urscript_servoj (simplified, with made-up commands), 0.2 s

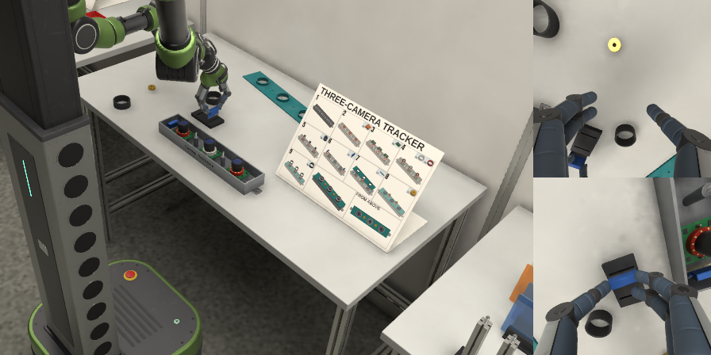R joints -44 19 55 -39 -58 -105, 492 94 61, -1 1 -100, -97 25 2, 28, tips 0 -23 145, 12 25 147, -12 19 145. L joints 10 -1 88 -10 -48 -164, 512 309 102, 0 -1 -100, 93 37 0, 68, tips 0 43 146, 12 -42 147, -12 -42 147. Torso joints 816. Base. Camera -598 -1138 1123, 58 51 -63, 71 -70 8
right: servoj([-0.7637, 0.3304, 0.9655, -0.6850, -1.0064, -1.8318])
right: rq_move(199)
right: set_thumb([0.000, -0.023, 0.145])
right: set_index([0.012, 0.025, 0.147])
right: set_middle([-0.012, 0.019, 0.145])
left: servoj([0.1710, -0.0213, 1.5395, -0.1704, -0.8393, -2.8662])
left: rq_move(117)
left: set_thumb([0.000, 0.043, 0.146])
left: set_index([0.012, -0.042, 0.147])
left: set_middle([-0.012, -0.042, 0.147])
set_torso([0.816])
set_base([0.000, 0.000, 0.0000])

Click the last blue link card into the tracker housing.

right: servoj([-0.7428, 0.1987, 1.2800, -0.6182, -1.1405, -1.9772])
right: rq_move(229)
right: set_thumb([0.000, -0.019, 0.144])
right: set_index([0.012, 0.018, 0.145])
left: servoj([0.1701, -0.0222, 1.5410, -0.1716, -0.8397, -2.8650])
set_base([0.000, 0.000, 0.0002])
